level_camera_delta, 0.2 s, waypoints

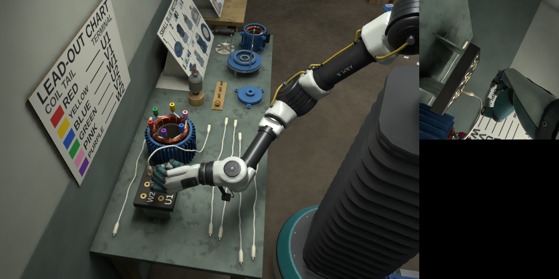R -147 744 513, -71 21 67, -68 0 -73, 13, tips 17 27 106, 17 67 107, 6 43 74, -10 40 66, -21 39 60. Base. Camera 911, 0 77 64, 100 0 0

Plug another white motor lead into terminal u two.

R501500499499500499501t500499500i500500500m500500500r500500499l500500500 B500500500
